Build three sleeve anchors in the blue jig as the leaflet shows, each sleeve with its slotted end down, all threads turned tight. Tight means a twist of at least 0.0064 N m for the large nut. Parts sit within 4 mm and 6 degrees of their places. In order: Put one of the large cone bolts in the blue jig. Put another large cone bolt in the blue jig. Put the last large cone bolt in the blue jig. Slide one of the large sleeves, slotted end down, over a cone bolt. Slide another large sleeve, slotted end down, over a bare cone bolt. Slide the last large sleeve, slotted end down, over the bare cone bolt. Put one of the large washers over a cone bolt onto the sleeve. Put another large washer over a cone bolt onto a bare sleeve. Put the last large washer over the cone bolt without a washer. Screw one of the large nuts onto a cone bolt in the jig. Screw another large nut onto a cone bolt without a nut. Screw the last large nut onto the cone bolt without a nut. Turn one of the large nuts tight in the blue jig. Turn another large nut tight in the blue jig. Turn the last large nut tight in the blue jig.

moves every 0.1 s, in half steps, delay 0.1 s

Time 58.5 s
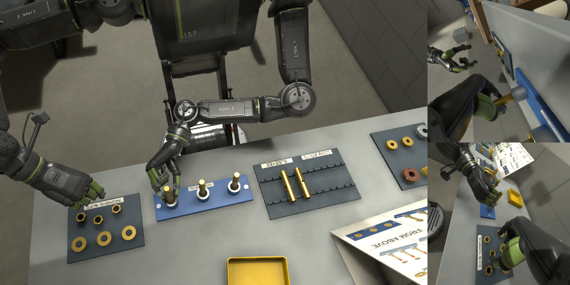C562 R424665303500600500596500471034t515513624i515580626m506543574r490540566l479539560e368612374 L473675305529534411595500531007t516469625i515438625m507455563r490457556l478458551e557648362

Lt500508500i500492500m500501505r500502504l501502504
Lt500506500m500501504r500501504l500501503
Lt499503500i499497500m500500506r500502507l501502506
Lm500500506r500500504l500501503
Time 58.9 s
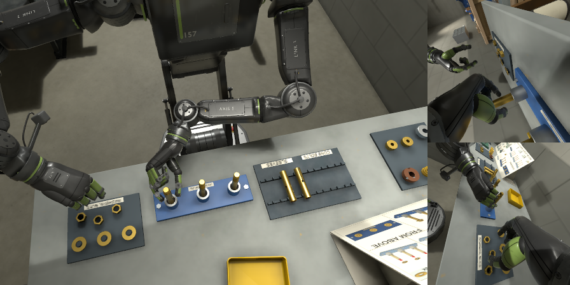C562 R424665303500600500596500471034t515513624i515580626m506543574r490540566l479539560e368612374 L473675305529534411595500531018t516476625i516430625m507456566r490458559l478460553e557648362

Lm500500506r500499503l500500503
L501496503m500501504r500500502l500500502
L498492513m500500502r500500502l501501502
L496488528502500501500l501500501
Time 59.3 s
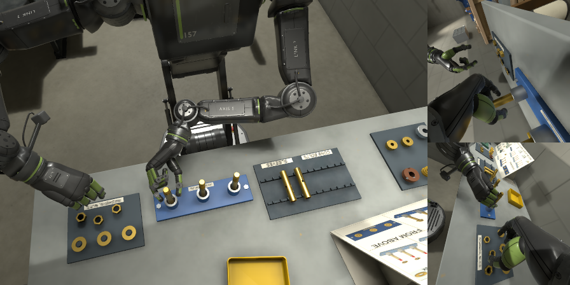C562 R424665303500600500596500471034t515513624i515580626m506543574r490540566l479539560e368612374 L473675305529534411595500531019t515477625i515429625m507456573r490458564l478460558e557648362

L504482541506500502500r500501501l501500501e504520512
L519478547512500503500e519518515
L547480538523500506500r500501501e547500510
L569480527530502508500e572482505
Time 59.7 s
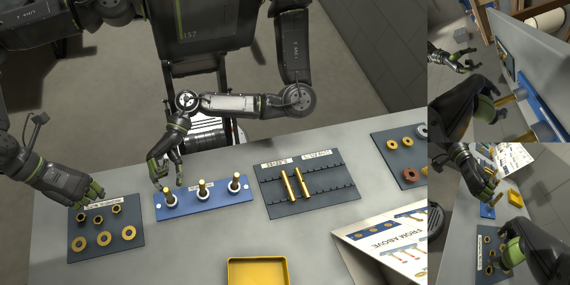C562 R424665303500600500596500471034t515513624i515580626m506543574r490540566l479539560e368612374 L473673312529539412595500531019t515477625i515430625m507456574r490459565l479461559e559650364

L582484518535502509500e582474507
L584484518537502510500e584468511
L584482518537500510500e585462516
L583482517537500510500
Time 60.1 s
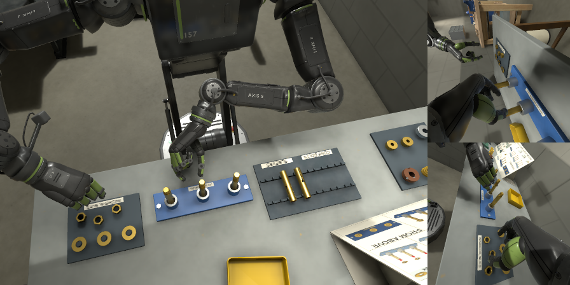C562 R424665303500600500596500471034t515513624i515580626m506543574r490540566l479539560e368612374 L489670318524561424596499529019t515477625i515430625m507456574r490460566l479461559e576645366

L581482516537502510500
L583482517537502510500
L583484517537500510500
L583488517538500508500
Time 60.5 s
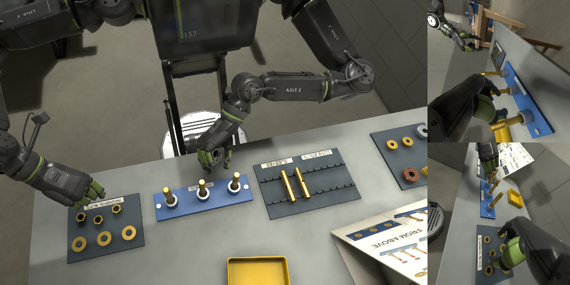C562 R424665303500600500596500471034t515513624i515580626m506543574r490540566l479539560e368612374 L506667322518580443596498527019t515477625i515430625m507456574r490460566l479461559e594636372

L583488517538502508500
L580488513537502510500
L580490506537500510500
L581496494537500510500
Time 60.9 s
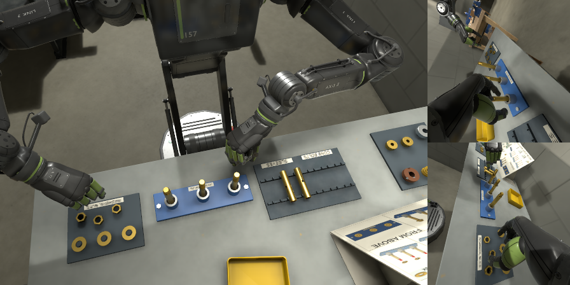C562 R424665303500600500596500471034t515513624i515580626m506543574r490540566l479539560e368612374 L524666326511594467597498526019t515477625i515430625m507456574r490460566l479461559e608627382

L583502484537500510500
L582508478537502510500
L582508475537502510500
L584508475537502510500
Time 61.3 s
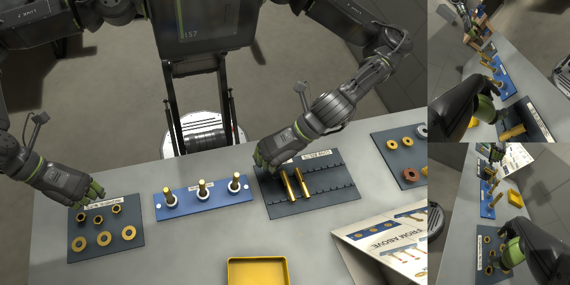C562 R424665303500600500596500471034t515513624i515580626m506543574r490540566l479539560e368612374 L541666324504600493597498525019t515477625i515430625m507456574r490460566l479461559e613625387

L580508477537502510500
L578510480535502509500
L572516483532500507500
L562526483527500506500
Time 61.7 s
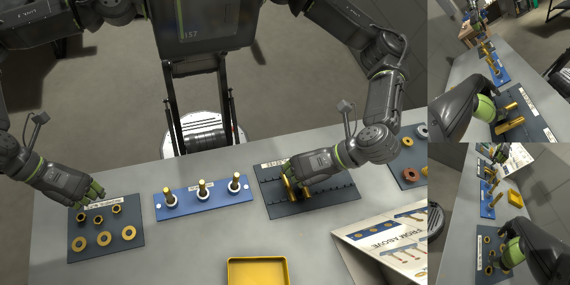C562 R424665303500600500596500471034t515513624i515580626m506543574r490540566l479539560e367612374 L558669320496598520597500523019t515477625i515430625m507456574r490460566l479461559e610625383

L538542490517502504500
L516552498507502500500e481512485
L503536502
hold
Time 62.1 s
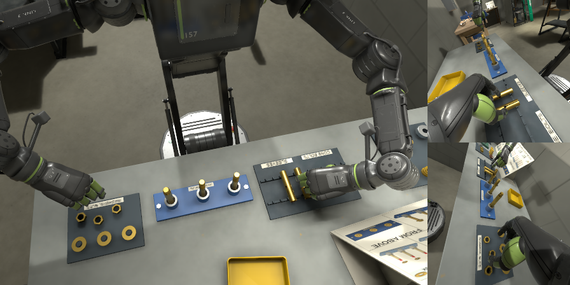C562 R424665303500600500596500471034t515513624i515580626m506543574r490540566l479539560e367612374 L566677318492594533598500522019t515477625i515430625m507456574r490460566l479461559e604627377

hold
hold
hold
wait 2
L500498500
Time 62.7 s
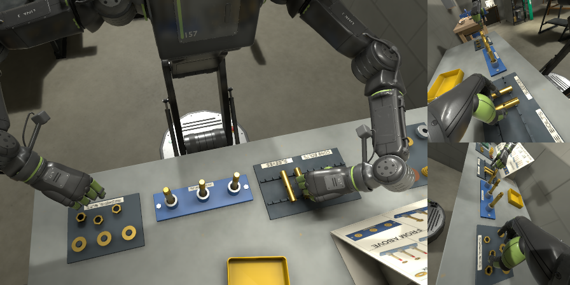C562 R424665303500600500596500471034t515513624i515580626m506543574r490540566l479539560e367612374 L566678318493594533598500522019t515477625i515430625m507456574r490460566l479461559e604628377

hold
hold
hold
L503520502
L506540502
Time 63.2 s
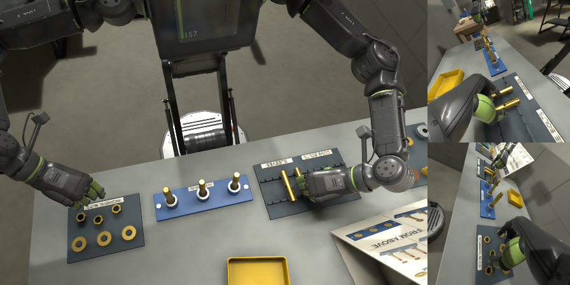C562 R424665303500600500596500471034t515513624i515580626m506543574r490540566l479539560e367612374 L566678317493594533598500522019t515477625i515430625m507456574r490460566l479461559e604628377

L503540502
L502528501
L501514503
hold
